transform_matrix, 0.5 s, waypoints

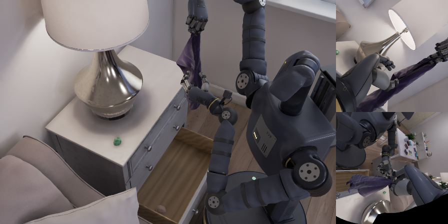R 277 -391 1197, 31 -9 -95, -3 99 -10, 0, tips 19 51 120, 28 57 126, 5 40 119, -10 42 56, -22 42 51. L 290 -301 1053, -21 -97 9, -98 21 -6, 35, tips 15 -22 124, 23 -72 125, 6 -72 125, -10 -40 66, -22 -40 59. Camera 692 661 2007, -19 -63 -75, -96 28 1
right matrix: -0.951 -0.033 0.308 0.277 -0.063 0.994 -0.089 -0.391 -0.303 -0.104 -0.947 1.197; gripper: 0.000; thumb: 0.019 0.051 0.120; index: 0.028 0.057 0.126; middle: 0.005 0.040 0.119; ring: -0.010 0.042 0.056; little: -0.022 0.042 0.051
left matrix: -0.044 -0.976 -0.213 0.290 0.103 0.208 -0.973 -0.301 0.994 -0.064 0.091 1.053; gripper: 0.035; thumb: 0.015 -0.022 0.124; index: 0.023 -0.072 0.125; middle: 0.006 -0.072 0.125; ring: -0.010 -0.040 0.066; little: -0.022 -0.040 0.059

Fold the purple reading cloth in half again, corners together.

right matrix: -0.951 -0.033 0.308 0.277 -0.063 0.994 -0.088 -0.391 -0.303 -0.103 -0.947 1.197; thumb: 0.020 0.071 0.109; index: 0.020 0.036 0.117; middle: 0.004 0.036 0.116; little: -0.021 0.042 0.051
left matrix: -0.045 -0.978 -0.205 0.286 0.102 0.199 -0.975 -0.341 0.994 -0.065 0.091 1.054; middle: 0.006 -0.073 0.125; little: -0.021 -0.039 0.059
